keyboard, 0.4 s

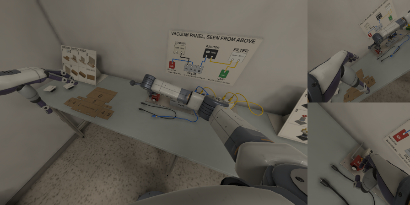R -16 525 564, 1 100 -1, 22 1 98, 12, tips 17 28 106, 17 66 107, 6 44 74, -10 40 66, -22 39 60. L -309 240 266, 16 94 31, -42 34 -84, 96, tips 15 12 123, 21 -106 124, 4 -106 125, -13 -107 122, -28 -104 102. Base. Head -13 46. Camera 617, 0 72 70, 100 0 0

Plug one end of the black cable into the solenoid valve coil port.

R> a32 f33 w4 i5 e8 j17
